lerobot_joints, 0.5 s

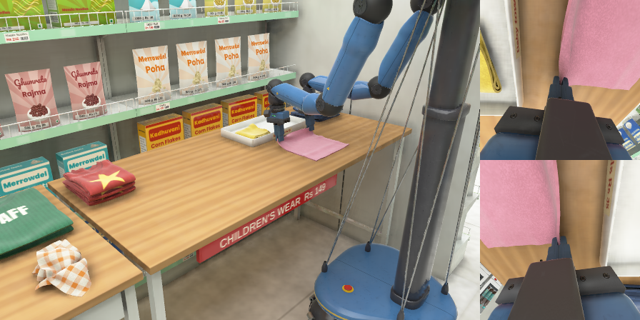R joints -14 15 81 2 -104 -74, 487 -109 837, -14 1 -99, 99 -4 -14, 4. L joints -13 17 79 2 -104 -78, 501 109 841, -13 0 -99, -99 3 13, 4. Torso joints 737. Base. Camera -518 1423 1454, 64 -66 -40, -72 -69 -1
{"right_j1.pos": -13.5, "right_j2.pos": 15.3, "right_j3.pos": 80.8, "right_j4.pos": 2.3, "right_j5.pos": -103.9, "right_j6.pos": -73.6, "right_grip.pos": 4, "left_j1.pos": -13.4, "left_j2.pos": 17.3, "left_j3.pos": 78.8, "left_j4.pos": 1.8, "left_j5.pos": -103.5, "left_j6.pos": -78.2, "left_grip.pos": 5, "t1.pos": 737.2, "forward.pos": 0.0, "left.pos": 0.0, "turn_left.pos": 0.0}

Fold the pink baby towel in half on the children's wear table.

{"right_j1.pos": -14.4, "right_j2.pos": 12.0, "right_j3.pos": 90.5, "right_j4.pos": 1.6, "right_j5.pos": -107.5, "right_j6.pos": -73.4, "right_grip.pos": 1, "left_j1.pos": -14.0, "left_j2.pos": 14.0, "left_j3.pos": 88.8, "left_j4.pos": 1.0, "left_j5.pos": -107.1, "left_j6.pos": -77.7, "left_grip.pos": 2, "t1.pos": 737.3, "forward.pos": 0.1, "left.pos": -0.2, "turn_left.pos": 0.0}
